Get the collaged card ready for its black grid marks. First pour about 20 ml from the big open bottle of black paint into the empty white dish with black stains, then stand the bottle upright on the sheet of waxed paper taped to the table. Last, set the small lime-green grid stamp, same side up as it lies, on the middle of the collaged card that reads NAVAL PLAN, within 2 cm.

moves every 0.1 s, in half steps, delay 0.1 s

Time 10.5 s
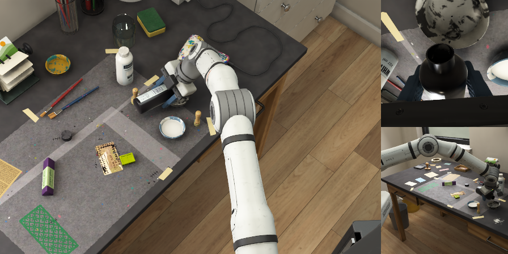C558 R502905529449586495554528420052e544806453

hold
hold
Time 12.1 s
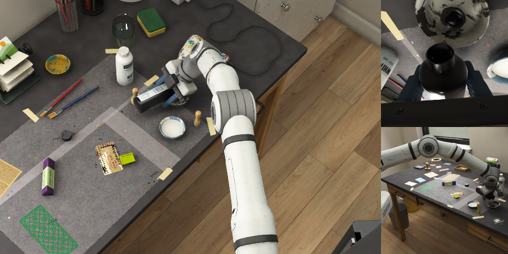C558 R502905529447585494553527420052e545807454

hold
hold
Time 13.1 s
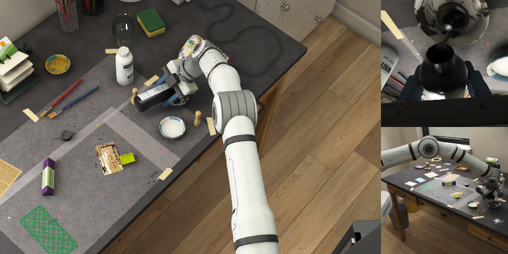C558 R502904529445583492552527419052e546808454

hold
hold
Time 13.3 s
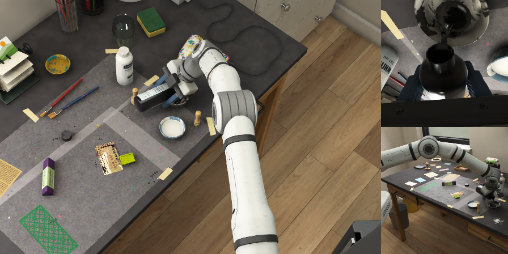C558 R502904529445583492552527419052e546808454

hold
R500498500
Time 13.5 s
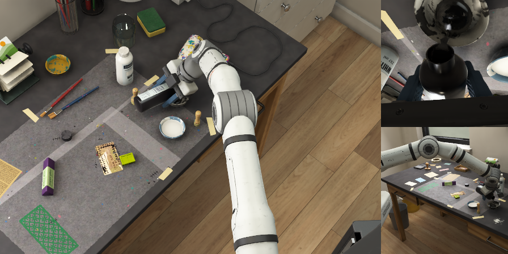C558 R502904529445583492552527419052e546808454

hold
hold
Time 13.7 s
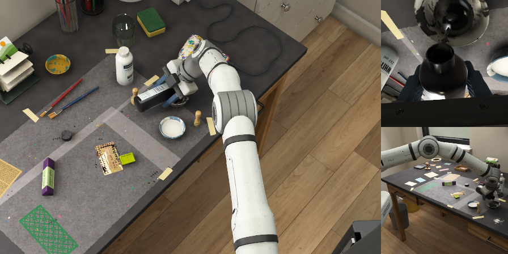C558 R502904529445583492552527419052e546808454

hold
hold
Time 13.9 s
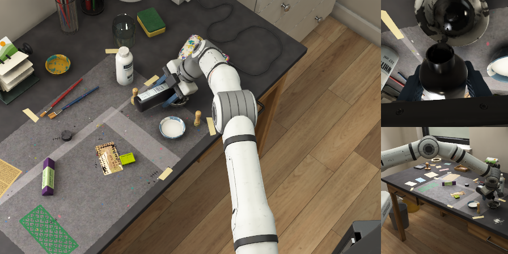C558 R502904529445583492552527419052e546808454

hold
hold
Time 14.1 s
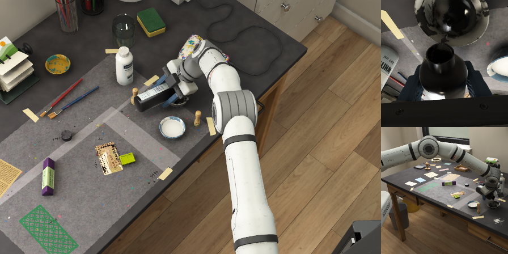C558 R502904529445583492552527419052e546808454

hold
hold
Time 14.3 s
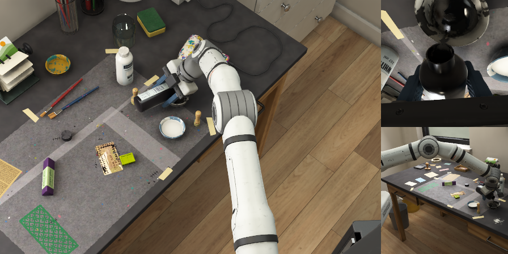C558 R502904529445583492552527419052e546808454

hold
hold
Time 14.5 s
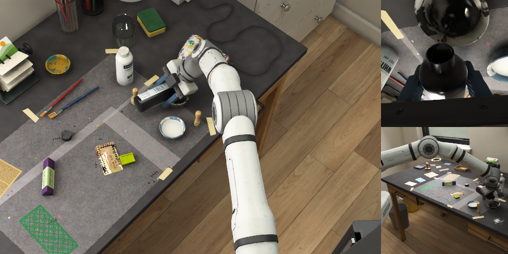C558 R502904529445583492552527419052e546808454

hold
hold
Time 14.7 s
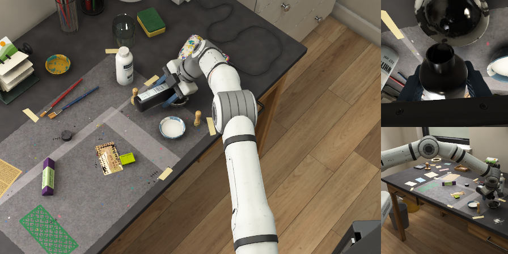C558 R502904529445583492552527419052e546808454

hold
hold
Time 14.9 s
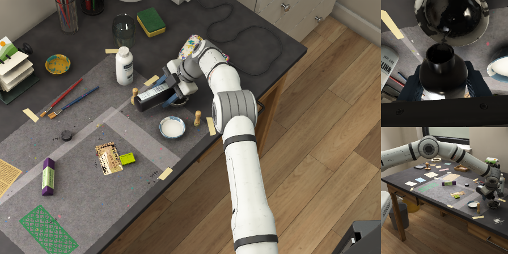C558 R502904529445583492552527419052e546808454

hold
hold
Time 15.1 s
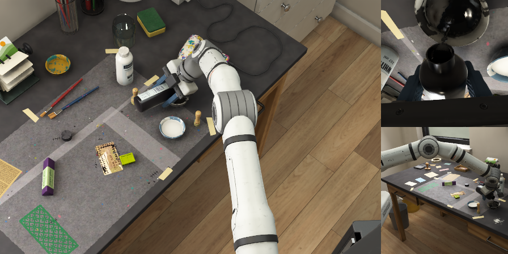C558 R502904529445583492552527419052e546808454

hold
hold
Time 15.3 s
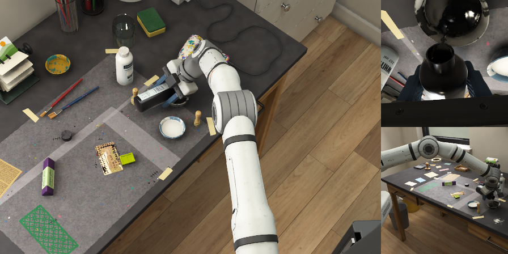C558 R502904529445583492552527419052e546808454

hold
hold
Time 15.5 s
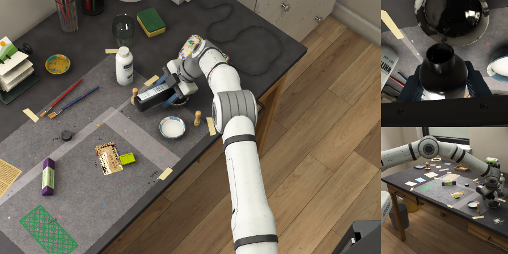C558 R502904529445583492552527419052e546808454

hold
hold
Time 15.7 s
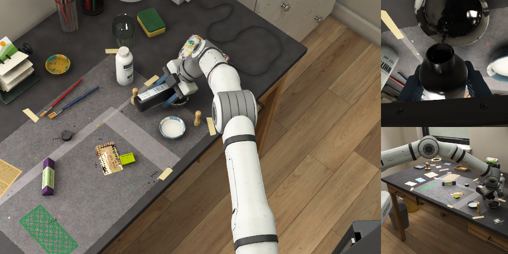C558 R502904529445583492552527419052e546808454

hold
hold
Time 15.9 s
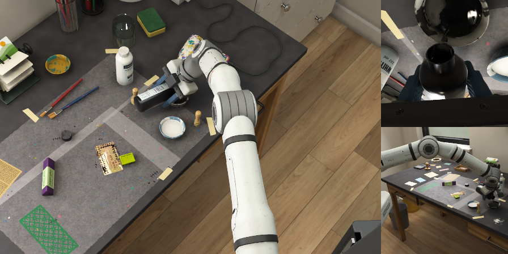C558 R502904529445583492552527419052e546808454

hold
hold
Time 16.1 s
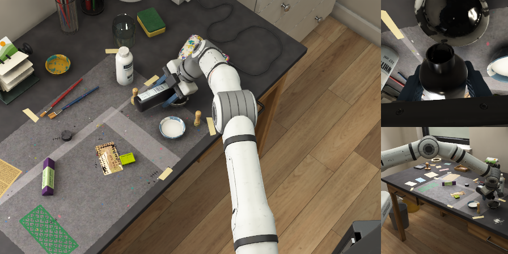C558 R502904529445583492552527419052e546808454

hold
hold
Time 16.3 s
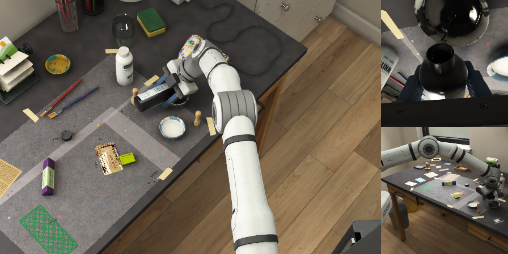C558 R502904529445583492552527419052e546808454

hold
hold
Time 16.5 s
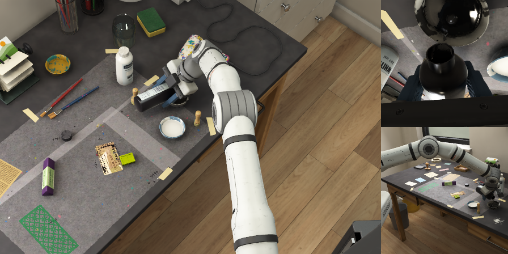C558 R502904529445583492552527419052e546808454

hold
hold
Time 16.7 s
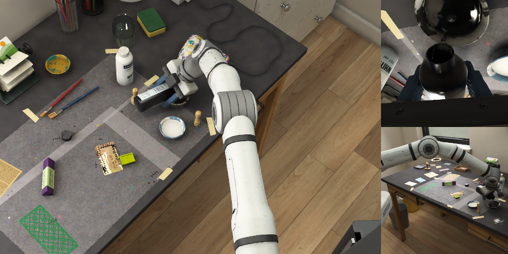C558 R502904529445583492552527419052e546808454

hold
hold
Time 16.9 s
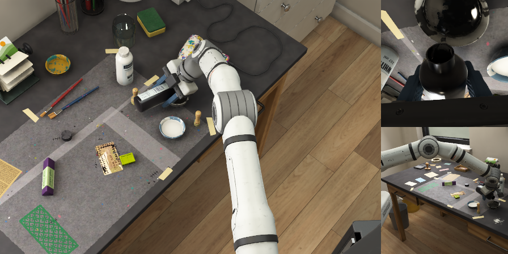C558 R502904529445583492552527419052e546808454

hold
hold
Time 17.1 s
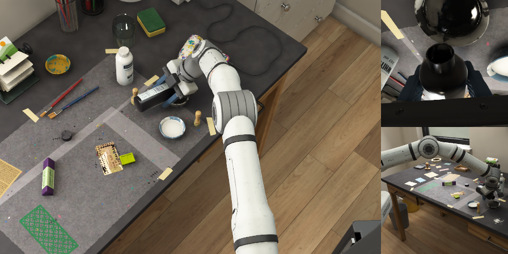C558 R502904529445583492552527419052e546808454

hold
hold
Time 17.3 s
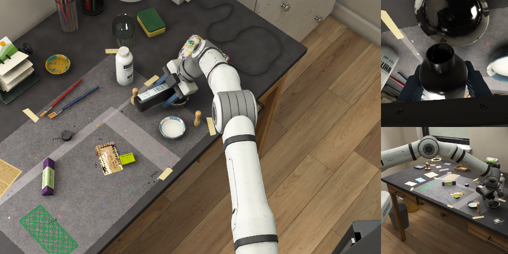C558 R502904529445583492552527419052e546808454

hold
hold
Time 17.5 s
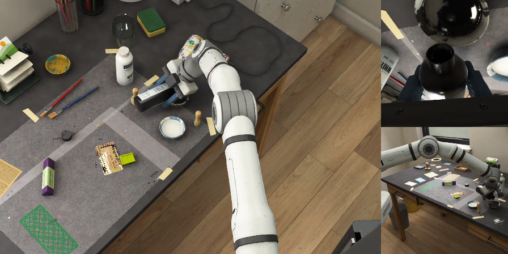C558 R502904529445583492552527419052e546808454

hold
hold
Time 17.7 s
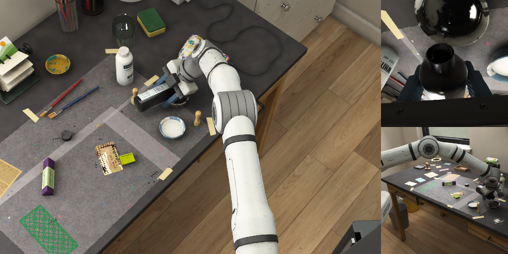C558 R502904529445583492552527419052e546808454

hold
hold
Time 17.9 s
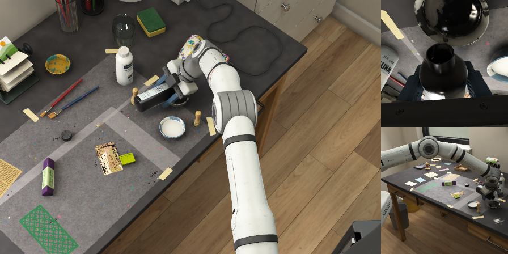C558 R502904529445583492552527419052e546808454

hold
hold
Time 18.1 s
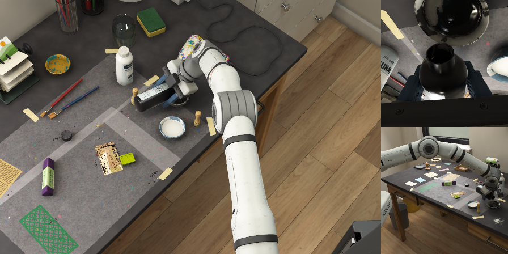C558 R502904529445583492552527419052e546808454

hold
hold
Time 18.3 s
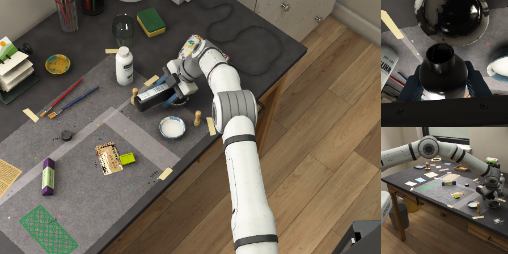C558 R502904529445583492552527419052e546808454

hold
hold
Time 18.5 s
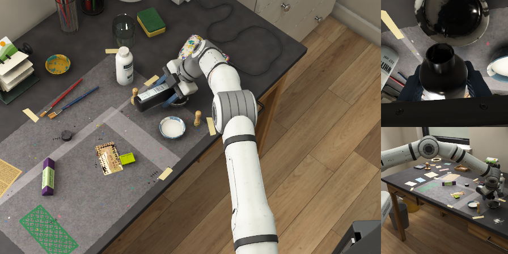C558 R502904529445583492552527419052e546808454

hold
hold
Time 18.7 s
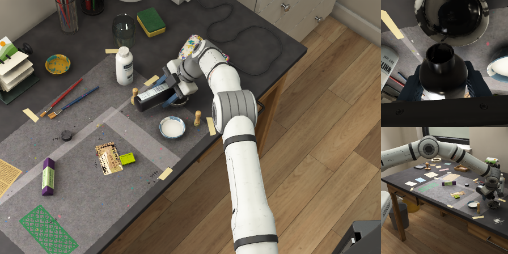C558 R502904529445583492552527419052e546808454

R500502500504500495500
R501504502508500487500
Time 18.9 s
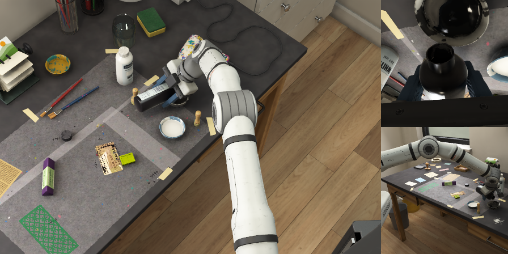C558 R502904529445583492553527419052e546808454

R501502502514500478500
R504500502520500472500
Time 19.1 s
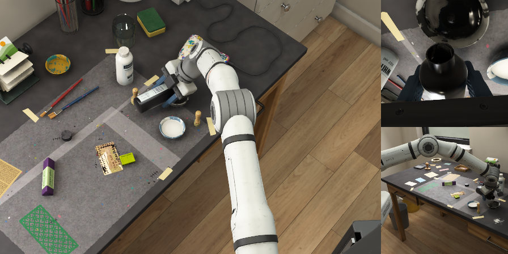C558 R502905529450586496554527420052e545806453

R504488502522500468500
R507474503523500466500
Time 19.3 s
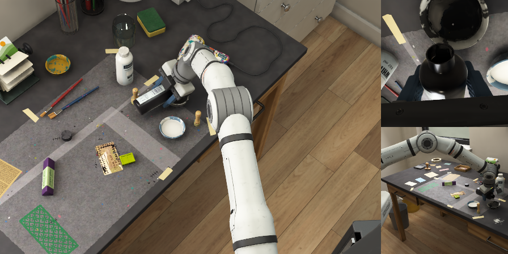C558 R503905529459591502557528423052e542802452

R507454503523500466500
R506440501523500466500
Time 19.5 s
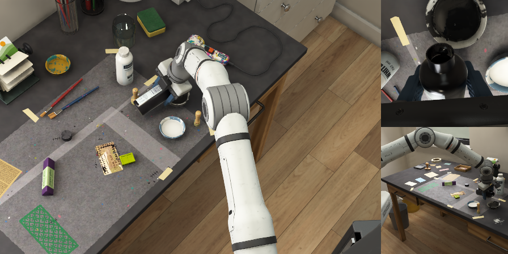C558 R503902530470595510560527425052e539796449

R498436497521502467500
R489444491521502467500
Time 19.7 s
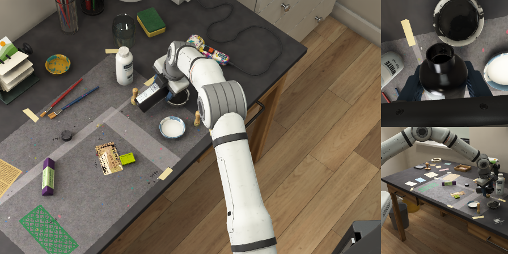C558 R504895530481597518563525427052e536789446

R479456483520502465500
R472464476520504465500
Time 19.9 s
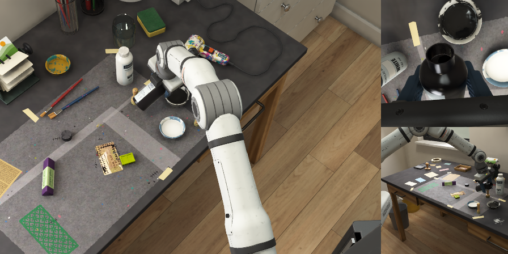C558 R502890529493597525566523428052e533783442

R468466474520504465500
R467468472520504465500
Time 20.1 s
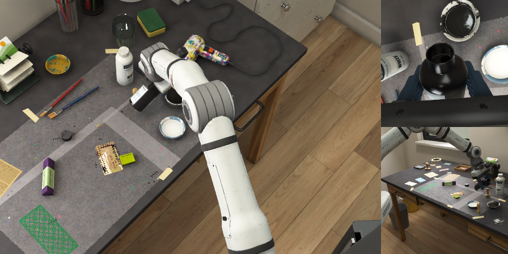C558 R499887526505595532568520429052e528779438

R466468475520504465500
R463472477520504465500
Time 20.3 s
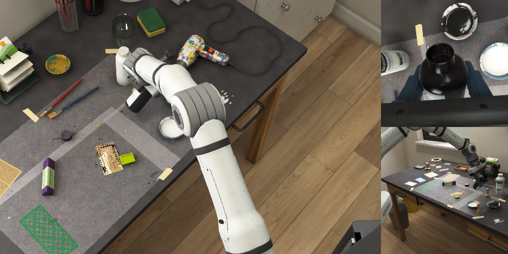C558 R496884523517591538569517430052e522777434

R460476484521504467500
R458480487523504466500
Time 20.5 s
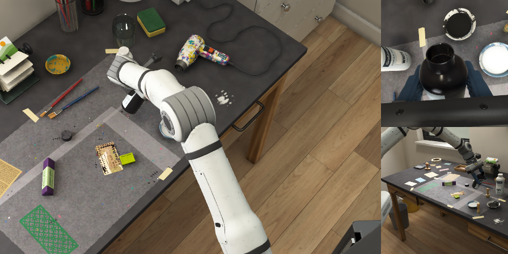C558 R492881521528585544570513430052e517777431

R454484492523504466500
R450486497520504465500
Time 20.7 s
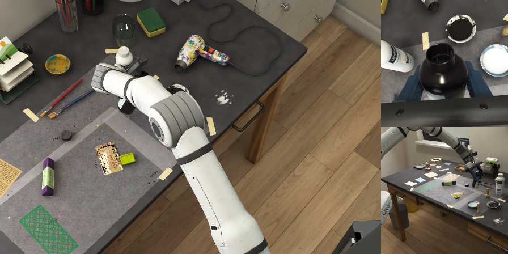C558 R488879520538577550571511430052e511779429

R448492501520504465500
R446498502521504467500
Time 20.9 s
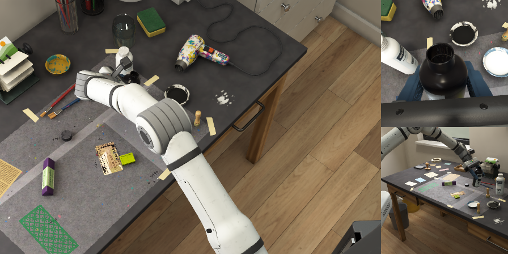C558 R482878520548569555571507429052e505784427

R447510504521504467500
R450524505518502469500
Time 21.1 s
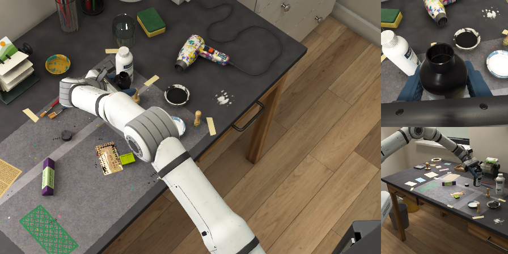C558 R477878520556558559570504429052e498792427

R466542503513502479500
R482554502508500490500
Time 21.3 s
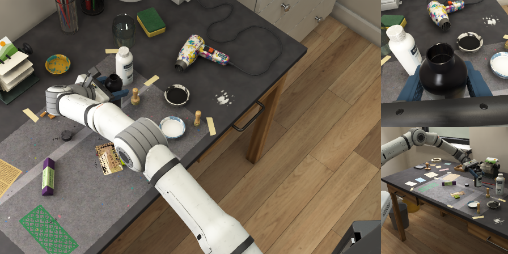C558 R472881521563548561570500428052e493804427

R496556501
R500554500
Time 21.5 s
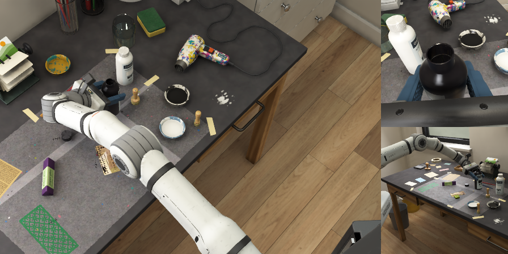C558 R471887521564545562570500428052e490812427

R500540500500500500500
R502526499
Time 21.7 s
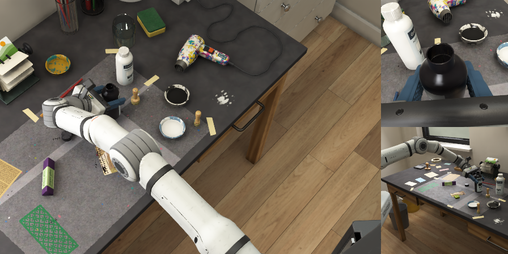C558 R471892521564545562570500428052e490817428

R500510500
hold
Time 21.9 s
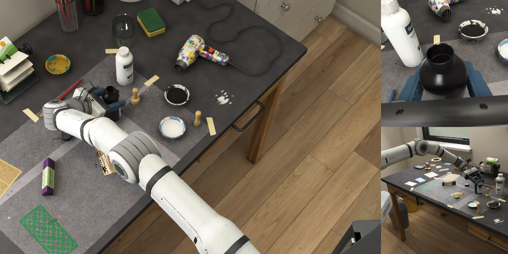C558 R471894521564545562570500428052e489819428

R500500500
hold
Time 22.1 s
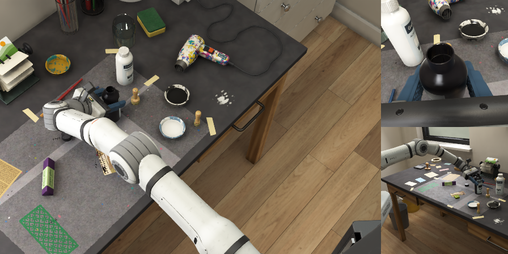C558 R471894521564545562570500428052e489820428

hold
hold
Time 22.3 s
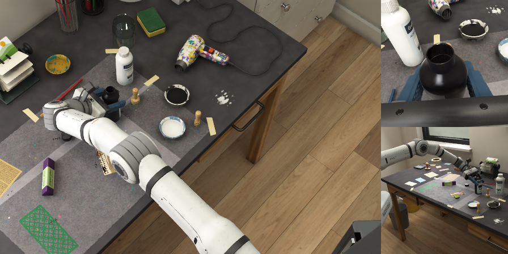C558 R471894521564545562570500428052e489820428

hold
hold
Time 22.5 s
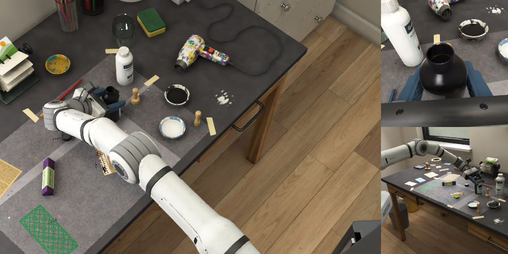C558 R471894521564545562570500428052e489820428

hold
R502500499500500500528
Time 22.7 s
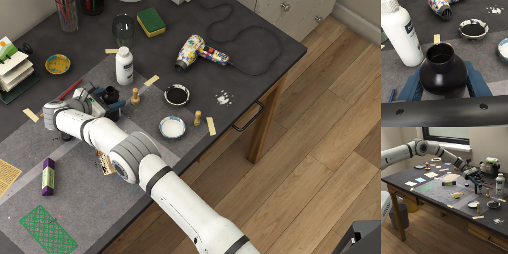C558 R471894521564545562570500428052e489820428

hold
hold
